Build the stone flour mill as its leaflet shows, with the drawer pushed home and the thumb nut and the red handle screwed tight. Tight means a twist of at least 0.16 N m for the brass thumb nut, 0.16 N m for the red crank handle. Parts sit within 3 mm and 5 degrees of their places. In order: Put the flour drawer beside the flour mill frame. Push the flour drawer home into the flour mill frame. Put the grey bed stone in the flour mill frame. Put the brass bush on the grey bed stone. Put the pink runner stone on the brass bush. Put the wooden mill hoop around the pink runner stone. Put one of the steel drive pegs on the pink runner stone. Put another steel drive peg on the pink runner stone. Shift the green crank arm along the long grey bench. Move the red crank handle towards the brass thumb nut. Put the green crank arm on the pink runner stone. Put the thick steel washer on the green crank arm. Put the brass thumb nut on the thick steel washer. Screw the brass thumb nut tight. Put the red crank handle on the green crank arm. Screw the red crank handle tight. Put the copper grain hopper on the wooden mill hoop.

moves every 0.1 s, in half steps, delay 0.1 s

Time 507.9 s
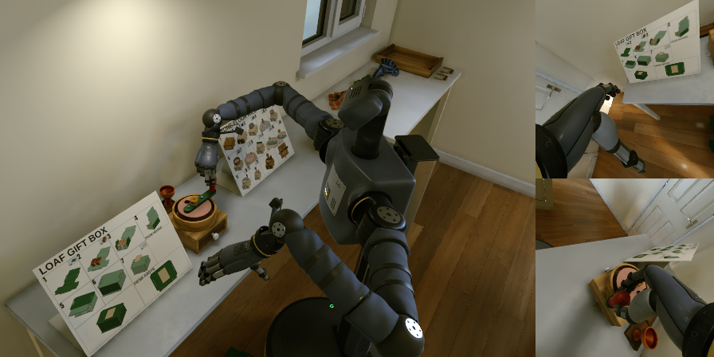C538 R466742559502600501471502404022t514526624i524563625m507563625r490543556l478542551e530687634 L496705417500600500600500500096t515528614i521379614m504378615r487378612l471382591e578683367

R500502500500584500500t503516496m499495498e533496514
R500502500500582500500
R500502500500580500500
R500502500500574500500
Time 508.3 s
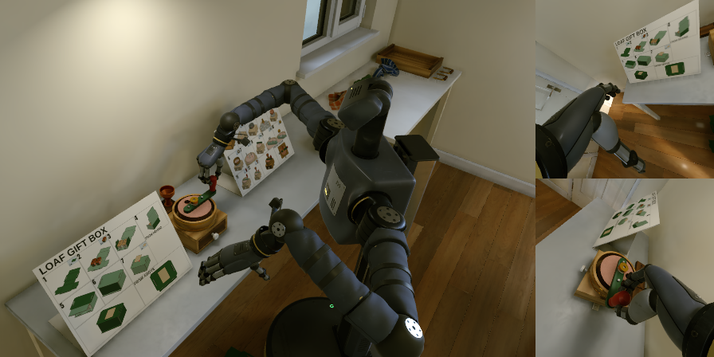C538 R466742559502600500426501432022t514526624i524563625m507563625r490543556l478542551e534687636 L496705417500600500600500500096t515528614i521379614m504378615r487378612l471382591e578683367

R498502499500564500500
R498502499502542501500
Rt504516496i499492498m500494498
hold
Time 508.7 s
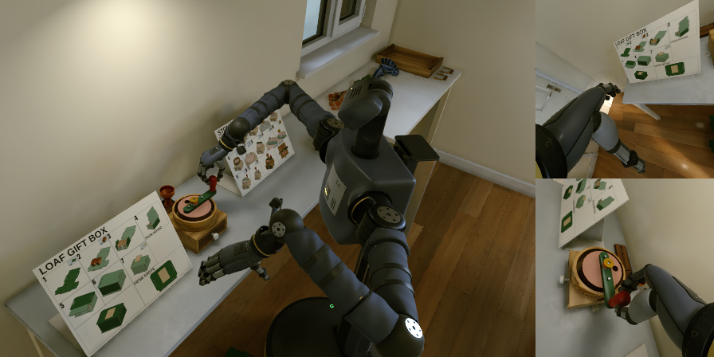C538 R466742559501600498404501471022t514526624i524563625m506563625r490543556l478542551e533687635 L496705417500600500600500500096t515528614i521379614m504378615r487378612l471382591e578683367

hold
R502500501502498501500t503510498i499495499m500496499
R504498501503494503500t500502500i500499500m500499500
R502498501501480502500t499499500i500501500m500501500
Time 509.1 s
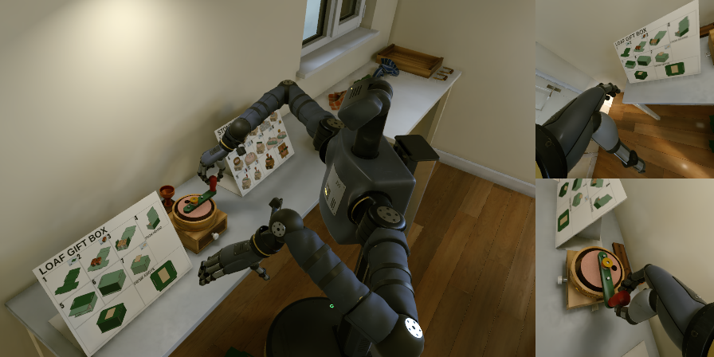C538 R466742559501600499404500471023t515525624i524563626m507563626r490543556l478542551e532687635 L496705417500600500600500500096t515528614i521379614m504378615r487378612l471382591e578683367

R500500500500464500500t499498500i500502500m500502500
R501502502501444498500t499497499i500503499m500504499
R501500502500428500500t500495500i500507500m500507500r500500501l500500501
R500498500499422502500t500497500i499507500m500507500r500498503l500498504
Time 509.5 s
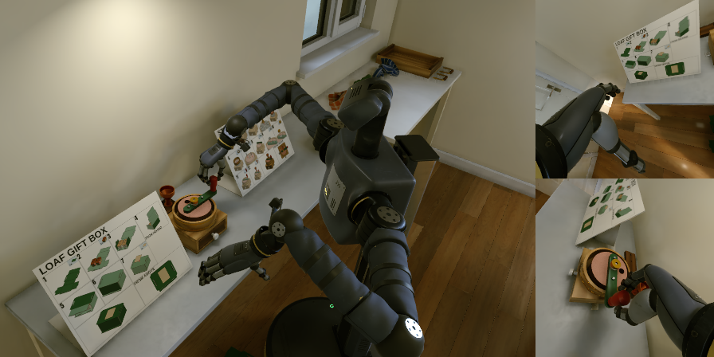C538 R466742559501600500418501442029t514522624i524566625m507566625r490543556l478542551e535687636 L496705417500600500600500500096t515528614i521379614m504378615r487378612l471382591e578683367

R498498499499422502500t501500500r500497504l500499503e485492493 Le499500502
R498500499500420500500i500502500r500498506l501498505
R498500499500414500500l501500503
R500500500500404500500l500500503
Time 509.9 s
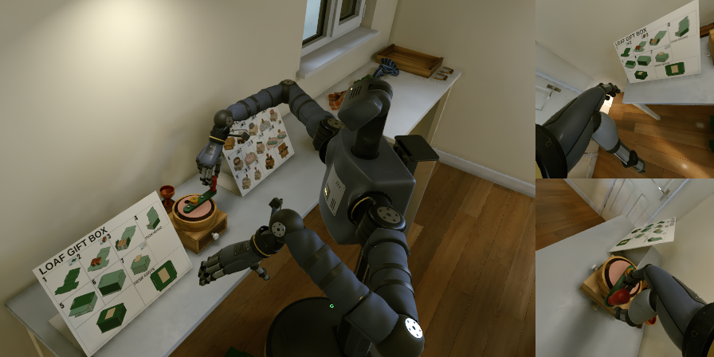C538 R466742559500600501464501407036t515521624i524572626m507572625r490540562l478540555e532686635 L496705417500600500600500500096t515528614i521379614m504378615r487378612l471382591e578684367

R500500500500396500500r500500502l500500502
R501500498500392500500r500500502e420494446
R501500498500390500500t500504501i500494500m500495500r500500503l501499502
R501500498500388500500
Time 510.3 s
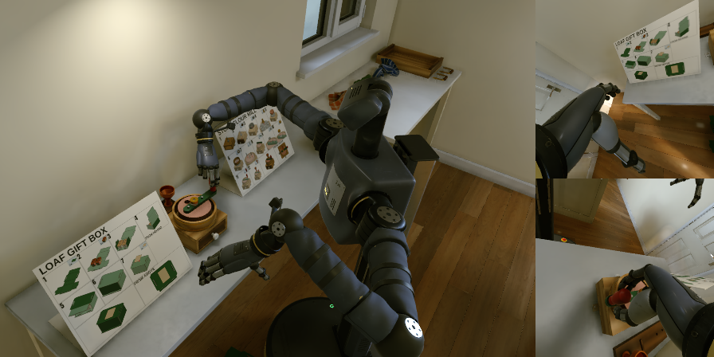C538 R466742559499600500538500407036t515522624i524572626m507572625r490540565l478540558e519686627 L495705418500600500600500500096t515528614i521379614m504378615r487378612l471382591e578683367

R502502501501388498500t500504500i500494500m500495500e426492427
R500500500502388499500t500505500i500494500m500494500
R500498500502400501500t500506500i500494500
R500500500502428501500t499500500i500499500m500494500
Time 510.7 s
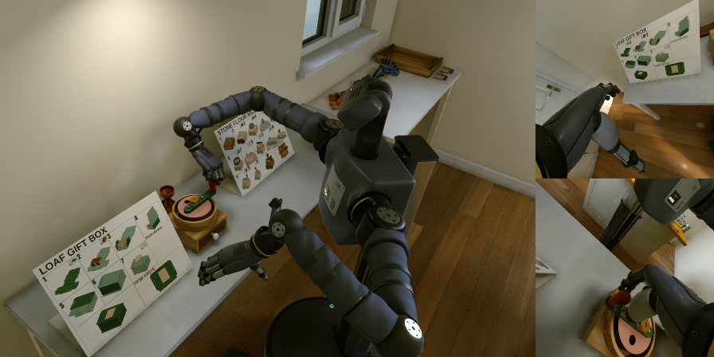C538 R466742559500600499593500464025t515526625i524566626m507565626r490540566l479539559e504685613 L495705417500600500600500500096t515528614i521379614m504378615r487378612l471382591e578684367

R501502502504456501500t500505498i499496498m500499499r500500499
Rt500511497i498493498m499498498r500500497l500500498
R499500502502504501500t501514496
R499500502500530500500t500512497m500498499r500500497l501500497e509498513
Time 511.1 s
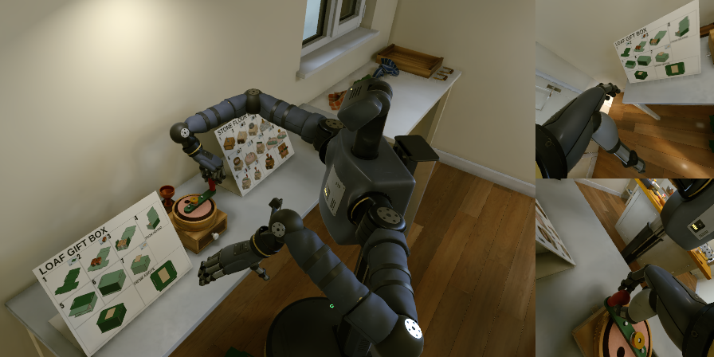C538 R466742559500600500599500490023t515526624i524565626m506563625r490540565l479539558e499685607 L495705417500600500600500500096t515528614i521379614m504378615r487378612l471382591e578684367

R500500500500556500500i499493498m500497499r500500497
R502500501500586500500t502510498i499492498m500496499r500500497l501501497
R501500502500606500500r500500497e555504565
R499500502499614502500t503512497r500500497l500500498
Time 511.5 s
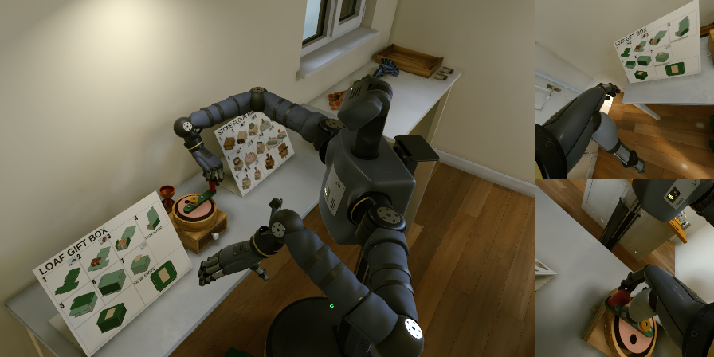C538 R466742559500600501583500444022t514527624i524565626m506564625r490540561l479540555e504686613 L495705417500600500600500500096t515528614i521379614m504378615r487378612l471382591e578684367

R499498502499614502500t504514496i499492497m500495498l500500498
R502498501499614502500t504515496i499491497r500501497l500500498e586500568
R500498500499612502500l500501498
R502498501498606501500
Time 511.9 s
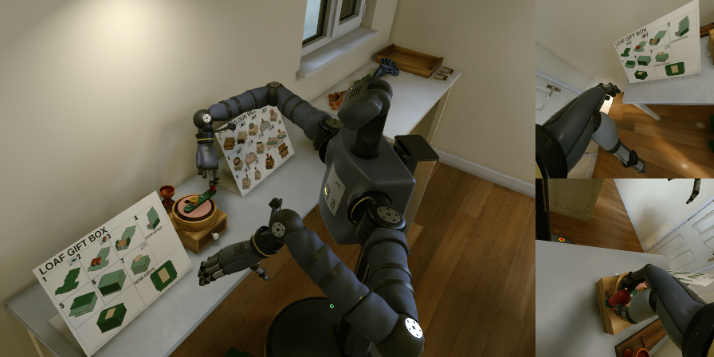C538 R466742559500600501515501401022t514527624i525564626m506564625r491541558l479540552e519686627 L495705417500600500600500500096t515528614i521379614m504378615r487378612l471382591e578683367

R501500502498598501500r499501499l500501499
R502500501499590502500
R500500500499582502500
R500498500499580502500r500501499l500501499
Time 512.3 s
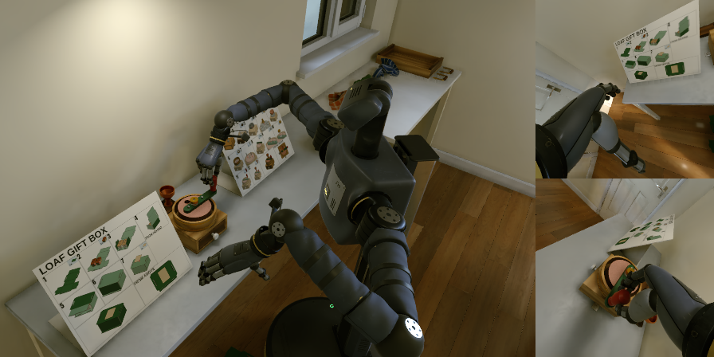C538 R466742559500600500447500415022t514527624i525564626m506564625r490542557l479541551e533687635 L496705417500600500600500500096t515528614i521379614m504378615r487378612l471382591e578683367

R500498500500580500500
R501500498500580500500e493494496
R501500498500572500500
R498498499499544502500
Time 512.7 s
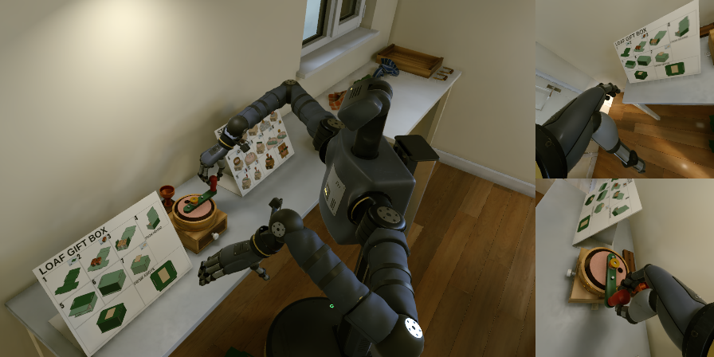C538 R466742559500600500410500457022t514527624i525564625m506564625r490542556l478542551e535687636 L496705417500600500600500500096t515528614i521379614m504378615r487378612l471382591e578683367

hold
hold
Rt505515496i497490497r500501500
Rt504514497i498491498
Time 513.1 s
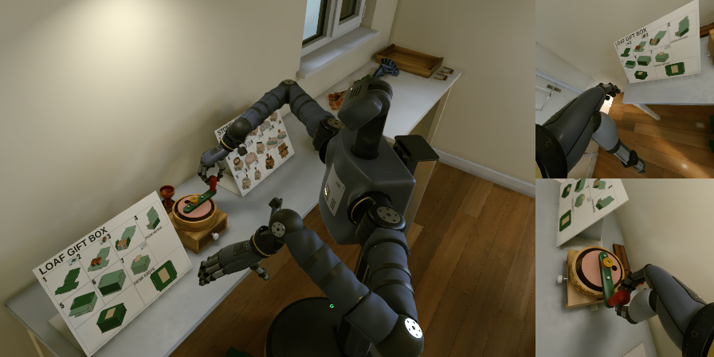C538 R466742559500600500405499469022t515527624i525564626m506563625r490542556l478542550e533686635 L495705418500600500600500500096t515528614i521379614m504378615r487378612l471382591e578683367

Rt502507499i499496499m500498500
R501500498501498498500t499500500i501500500m500501500r500499500
R501500498501486498500t499499500i501502500m500502500
R500500500500470500500t499498500i500503500m500503500
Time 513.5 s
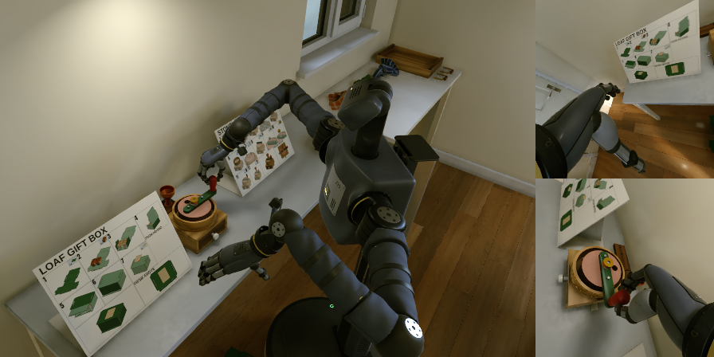C538 R466742559500600500406500467024t515526625i525565626m506564625r490542556l478542550e533686635 L496705417500600500600500500096t515528614i521379614m504378615r487378612l471382591e578683367

R502500501500452500500t500497500i500504500m500504500
R502500501500434500500t500495500i500506500m500506500r500499502l500499502
R499500502500424500500t500497500i499504500r500499503l501498505
R498500501499422502500r500499507l500499504
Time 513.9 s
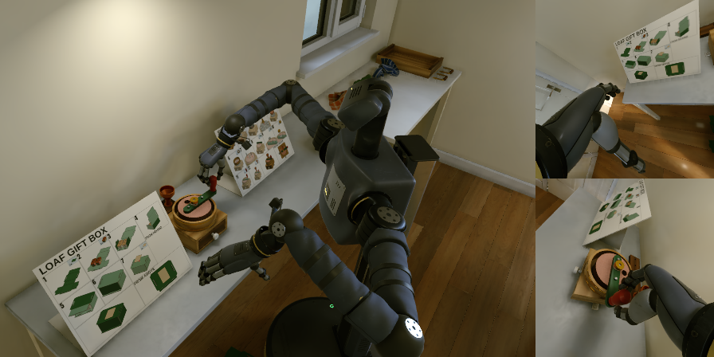C538 R466742559500600501430501428035t514521625i525571626m506570625r490541558l478541552e535687636 L496705417500600500600500500096t515528614i521379614m504378615r487378612l471382591e578683367

R498500499500420500500r500499506l501498504e476492489
R500500500500416500500m500501500l500499504
R500498500500408500500t501500500r500500502l500499504
R501500498498398499500r500500502e435494461
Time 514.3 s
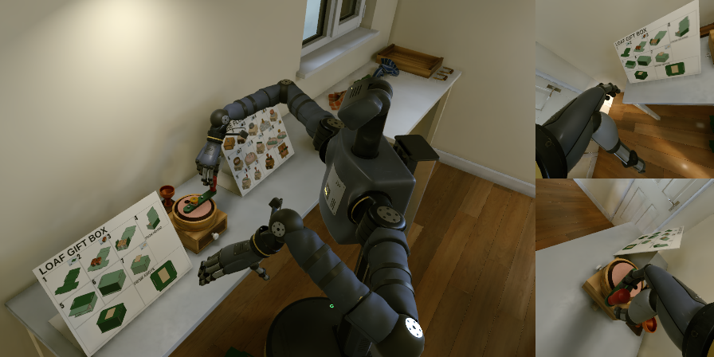C538 R466742560500600501476501403036t514521625i524572626m506572625r490540563l479539557e531686634 L496705417500600500600500500096t515528614i521379614m504378615r487378612l471382591e578683367

R501500498498392499500r500500502
R501500498500390500500t500505500i500494500m500496500l501500501
R501500498502390501500t500506500i500493500e422494434
R500500500502390501500i500493500m500495500
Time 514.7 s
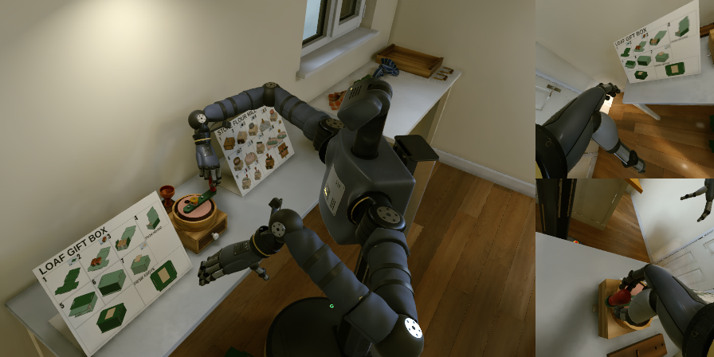C538 R466742559500600499552500414031t515523625i524569626m506570625r490540565l479539559e516686625 L495705417500600500600500500096t515528614i521379614m504378615r487378612l471382591e578683367

R500500500502390501500t500505500i500493499m500495500
R500502500502394499500t499500500i500498499m500495500e443496432
R500500500502418499500m500495500
R499500502502448499500t500504499i499497499m500500499
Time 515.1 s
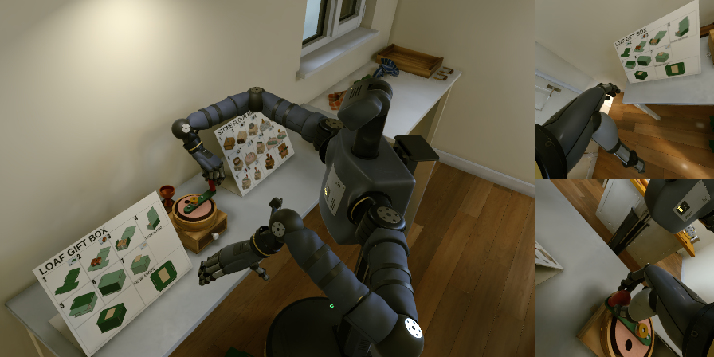C538 R466742559500600499597500474025t515525625i524565626m506565625r490540566l479539560e502685611 L495705417500600500600500500096t515528614i521379614m504378615r487378612l471382591e578683367

R501502502502476501500t501511498i499494499m500499499r500500499l500500499
R501500502502498501500t501514497i499492499m500498499r500500497l500500497
R501500502502522501500l501500497
R500500500502546501500i499492498m500497499r500500497e520496525
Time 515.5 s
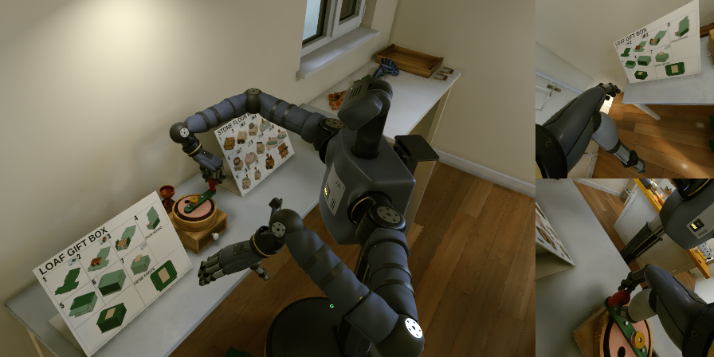C538 R466742559500600500599500487023t515527625i524565626m506564625r490540564l479539558e499685607 L496705417500600500600500500096t515528614i521379614m504378615r487378612l471382591e578683367

R500500500500576500500r500500497l501501497
R500500500499602502500
R501500502499614502500t504512497r500500497e568500573
R501500502500616500500t504514496i498492497m500496498r499500497l500500498
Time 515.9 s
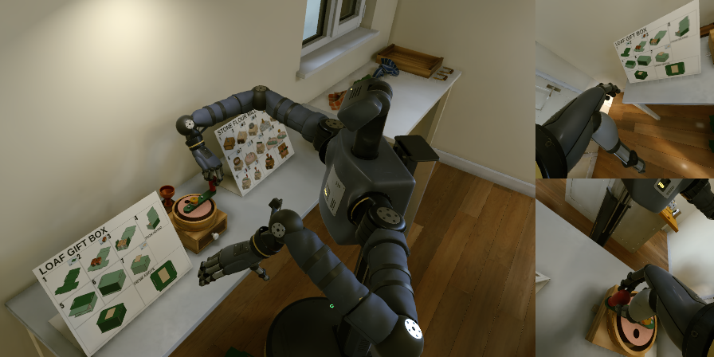C538 R466742559500600501574501433022t513527625i525564626m506564625r491540560l480540555e506685616 L495705417500600500600500500096t515528614i521379614m504378615r487378612l471382591e578684367

R499498502500614500500t504515496i498491497m500495498l500500498
R500500500499614502500t505515496i498490497r500501498l500500498
R500498500499608502500l500501498
R502498501498600501500r500501499e566500537
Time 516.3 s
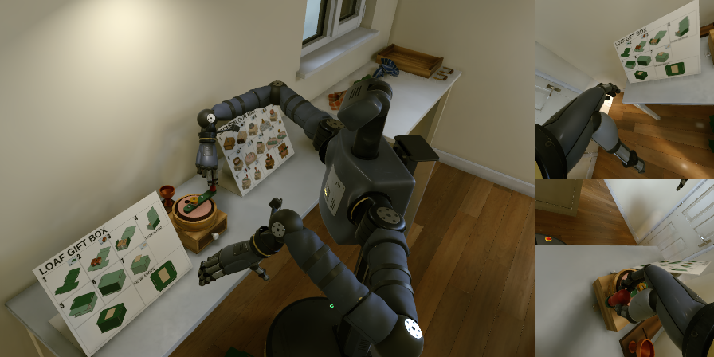C538 R466742559501600501491501400022t514528624i525565626m506564624r490541558l479540552e526686632 L496705417500600500600500500096t515528614i521379614m504378615r487378612l471382591e578684367

R500500500499592502500r499501499
R500500500499584502500
R500500500499580502500
R500500500499580502500r500501499l500501500
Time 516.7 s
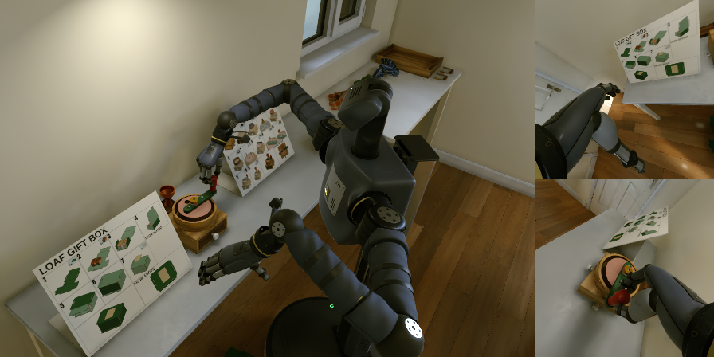C538 R466742559500600500434500425022t515527624i525564626m506564624r490542557l479541551e535686636 L496705417500600500600500500096t515528614i521379614m504378615r487378612l471382591e578683367

R501500498500580500500
R501500498500576500500
R498498499500554500500
hold
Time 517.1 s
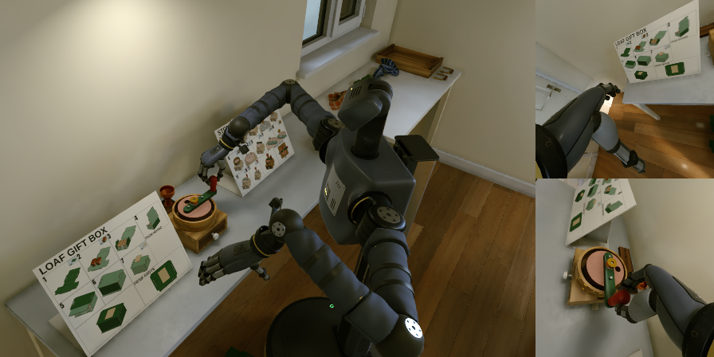C538 R466742559500600499407500464022t515527624i525564626m506564624r490542556l478542551e534686636 L496705417500600500600500500096t515528614i521379614m504378615r487378612l471382591e578683367

Rt504514496i498491497m500496499r500501499
R500500500502500501500t504511497i498492498m500498499
hold
hold
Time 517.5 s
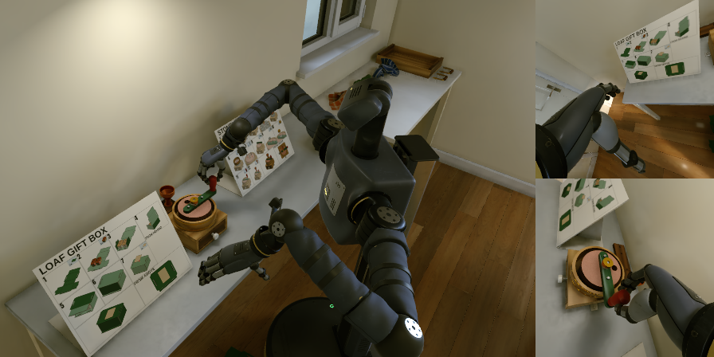C538 R466742559500600500405500469022t515527624i524565626m506564624r490543556l478542551e533686635 L496705417500600500600500500096t515528614i521379614m504378615r487378612l471382591e578684367

R500500500500498500500t503510498i499493498
R500500500500494500500t501504499i500497499m500499500
R500500500500480500500t500499500i500501500m500501500
R500500500500464500500t500498500i500502500m500502500
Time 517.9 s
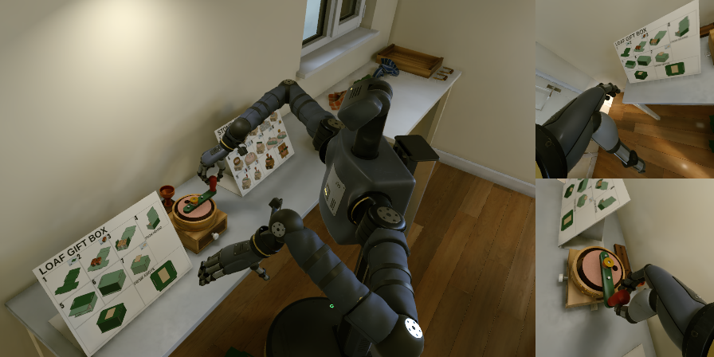C538 R466742559500600500407500463024t516526625i525565626m506564625r490543556l478542551e534686636 L496705417500600500600500500096t515528614i521379614m504378615r487378612l471382591e578683367

R502500501501444498500t499497500i500503500m500504500
R502500501501430498500t499496500i500504500m500504500
R500500500498422499500i499506500m500506501r500498504l501498502e497494497
R498500499498420501500i499504500l501498503
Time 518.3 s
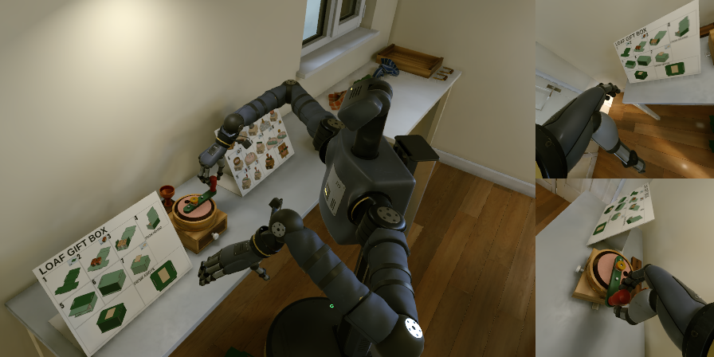C538 R466742559501600501429501429031t515522625i525569626m506568625r490543556l478542551e535687636 L496705417500600500600500500096t515528614i521379614m504378615r487378612l471382591e578684367

R498498499499420502500r500498507l501498505
R500500500500414500500r500499505l500499503
R500500500500404500500r500499504e443494468
R500500500500396500500r500500502l500500502
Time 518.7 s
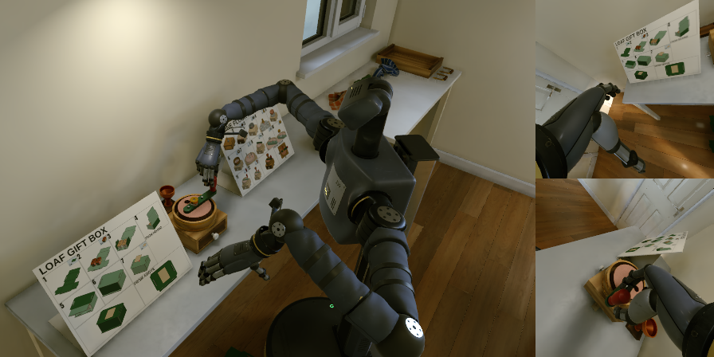C538 R466742559500600500483500401036t515521625i524572626m506572625r490540563l479539556e529686634 L496705417500600500600500500096t515528614i521379614m504378615r487378612l471382591e578683367

R500500500500392500500r500500502
R501500498500390500500t500506500i500494500m500495500r500500502l500500503e421490438
R501500498500388500500r500500502
R500500500502388501500t500506500i500493500m500495500
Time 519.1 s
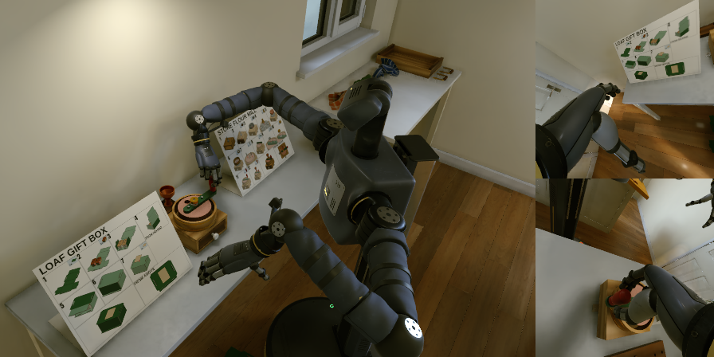C538 R466742559499600499566500425028t515525625i524568626m506568626r490540566l478539559e510684620 L495705417500600500600500500096t515528614i521379614m504378615r487378612l471382591e578683367

R500502500502390499500t500505500i500493500m500495500e436498428
R500500500502404499500t500501500i500498500m500495500
R500500500502430501500i500497499m500499499
R501500502502460501500t500508498i499495498m500499499r500500499
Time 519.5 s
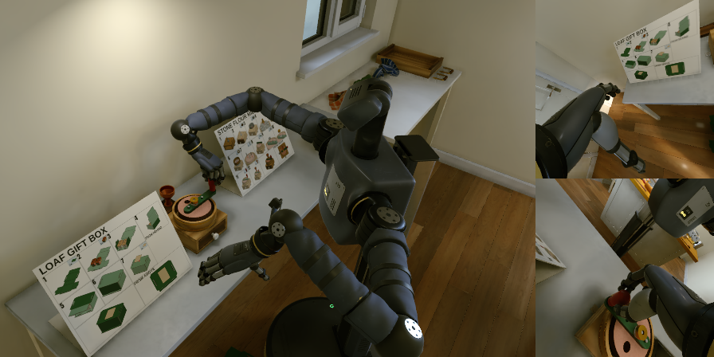C538 R466742559500600499598500478025t516526625i524566626m506564626r490540566l478539559e501684610 L495705417500600500600500500096t515528614i521379614m504378615r487378612l471382591e578684367

R501500502502484501500t500514496i499492497m500497498r500500497l501500498
R500500500502508501500t501518495i499491498m500495498
R500500500502532501500t500512497i499493499m500496499r500500497l501501497e510494514
R500500500500558500500r500500497
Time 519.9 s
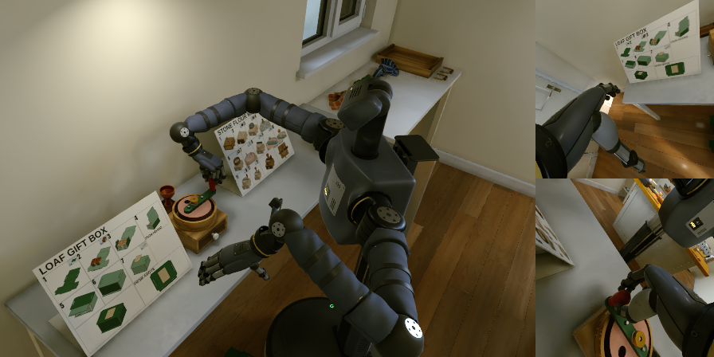C538 R466742559500600500599500484022t515528624i524565626m507565625r490540564l479539557e500684607 L495705417500600500600500500096t515528614i521379614m504378615r487378612l471382591e578683367

R501500502500588500500i499493498r500500497l501500498
R501502502500608500500t502511498r500500497l500500498e555502565
R499502502500614500500
R500500500499614502500t504513497i498493498m499495498r500500497l500500498
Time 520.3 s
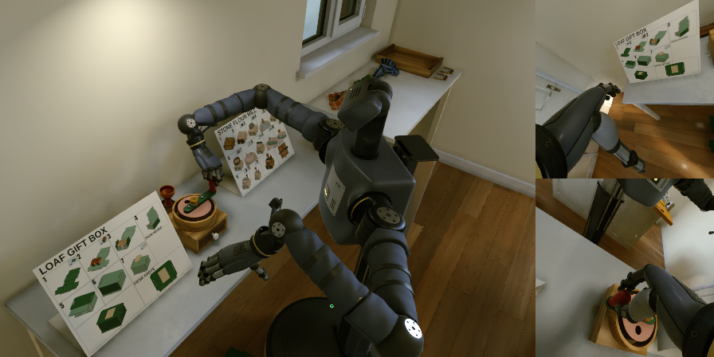C538 R466742559500600501568500427023t514527625i525564626m507565625r490540560l479540555e507684617 L495705417500600500600500500096t515528614i521379614m504378615r487378612l471382591e578684367

R500498500499614502500t504515496i498492498m499494498l500501498
R500498500499610502500t504516496r500501498l500501498e579502556
R500498500499602502500l500501498
R502500501499594502500i498491497r499501499
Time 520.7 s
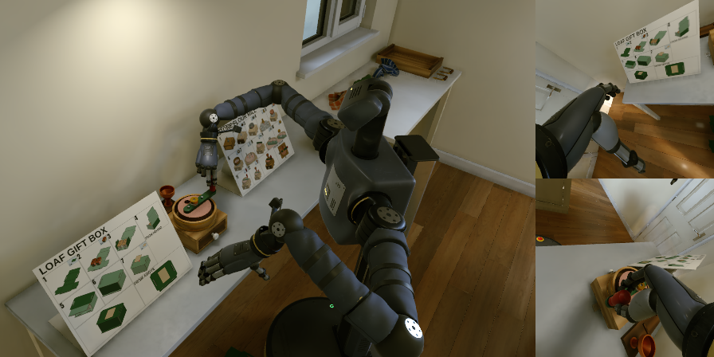C538 R466742559501600501494501400022t515527625i524564626m506565625r490541558l479541552e524685630 L496705417500600500600500500096t515528614i521379614m504378615r487378612l471382591e578684367

R502500501499588502500r499501499l500501499
R500500500499582502500
R500500500500580500500
R500500500500580500500r500502499
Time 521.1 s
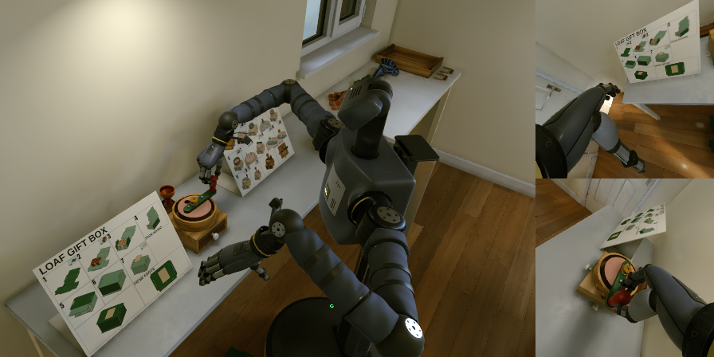C538 R466742559500600501430501428022t515528625i524565626m506565625r490542557l478542551e535686636 L496705417500600500600500500096t515528614i521379614m504378615r487378612l471382591e578683367

R500500500500580500500
R498498499499572502500e482490490
R498498499499544502500
hold
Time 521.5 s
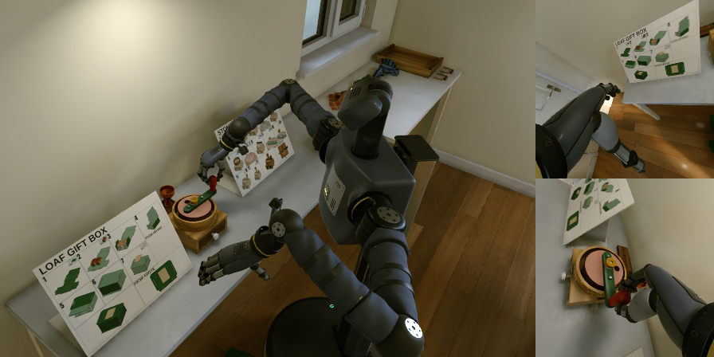C538 R466742559499600500405499468022t515527625i524565626m506565625r490543556l478542551e533685635 L496705417500600500600500500096t515528614i521379614m504378615r487378612l471382591e578684367

Rt503511497i499493498m501497499
hold
Rt502508498i499495499m500498499
Rt500503500i500498500m499499500
R500500500500494500500t500499500i500501500m499501500
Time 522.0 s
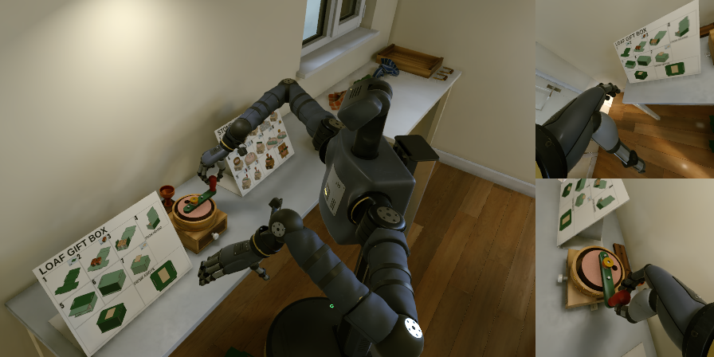C538 R466742559500600500405500469023t515527625i524565626m506565625r490543556l478542551e533685635 L495705417500600500600500500096t515528614i521379614m504378615r487378612l471382591e578684367

R500500500500478500500t500498500i500502500m500502500
R500500500501460498500t500497500i500504500m500504500
R502500501501442498500t500496500i500505500m500505500
R500500500500430500500t500496500i500505500m500505500r500500503l500500503
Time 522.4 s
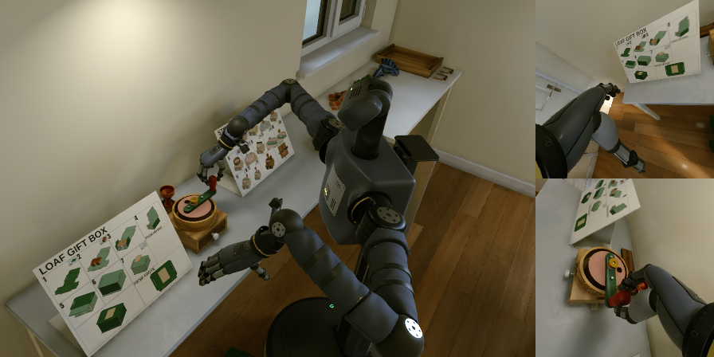C538 R466742559501600501417501444031t515523625i524569626m506569625r490543556l478542551e535686636 L496705417500600500600500500096t515528614i521379614m504378615r487378612l471382591e578684367

R499500502498424501500r500498506l501498505
R500500500498422501500t500499500r500496505l500498503
R500500500500420500500r500498505l501498505
R500500500500414500500r500501503
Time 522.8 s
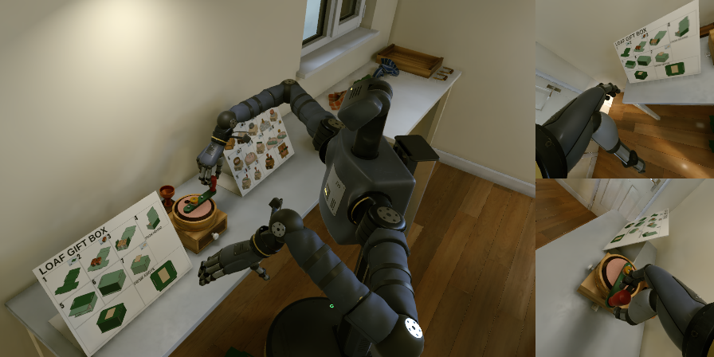C538 R466742559500600500460500408036t515521625i524572626m506572625r490540562l478540555e532686635 L496705417500600500600500500096t515528614i521379614m504378615r487378612l471382591e578684367

R498500499500402500500r500501503l501499504
R501500498500392500500r500500502l500500502
R501500498500390500500
R501500498500390500500t500507499i500493499m501495500r500499501e421498438
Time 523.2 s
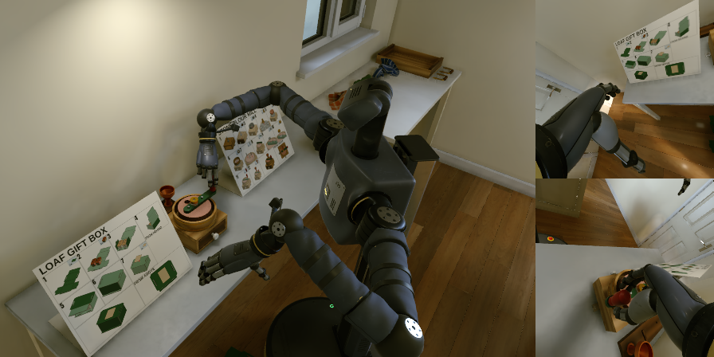C538 R466742559500600500524500403036t515521625i524572626m506572625r490541565l479539559e522686629 L496705417500600500600500500096t515528614i521379614m504378615r487378612l471382591e578684367

R500500500501390498500
R500500500502390499500i500493500m500495500e428494428
R500502500502390501500t500504500i500495500m500495500
R500500500502404501500t500499500i499501500m500495500e453494442
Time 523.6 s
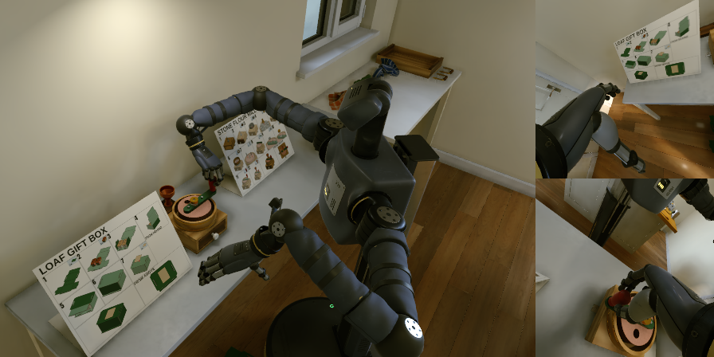C538 R466742559500600499586500449025t515526624i524566626m506567625r490540566l479539559e506686616 L495705417500600500600500500096t515528614i521379614m504378615r487378612l471382591e578683367

R500500500502432501500m500495500
R499500502502462501500t500504499i499496499m500499499
R501500502t500510498i500493499m500498499r500500499l500500499
R501500502502510501500t500511498r500500497l501500497
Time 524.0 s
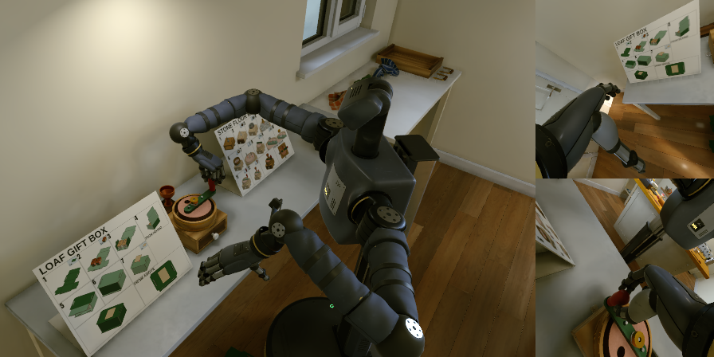C538 R466742559500600499600500490024t515525624i524565626m506563625r490540566l478539559e499685607 L496705417500600500600500500096t515528614i521379614m504378615r487378612l471382591e578683367

R502500501502534501500t500511498m500498499
R502500501502562501500t501511497i499494498m500497498r500500497e525496533
R499500502500592500500t503511497i498493498m500496498r500500497l501500498
R499500502500610500500t504512497l501500498
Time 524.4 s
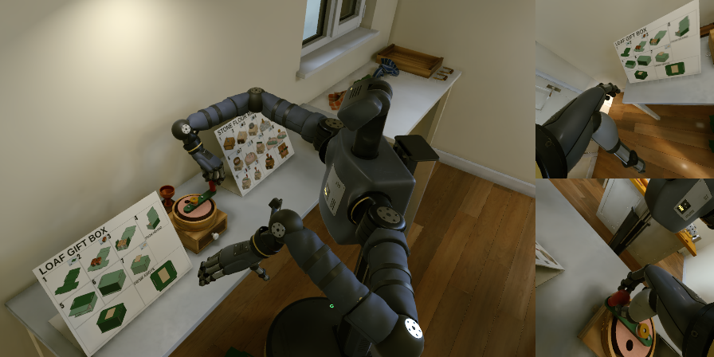C538 R466742559500600501587500450022t513527624i524565626m507564625r490540562l479539556e504685614 L496705417500600500600500500096t515528614i521379614m504378615r487378612l471382591e578684367

R501500502500614500500t504513497i498492498m499495498r500500497l500500498e570502572
R501500502499616502500t504514496m499494498r500500497l500500498
R501498502499616502500i499491497l500500498
R502498501498612501500r500501498l500501498
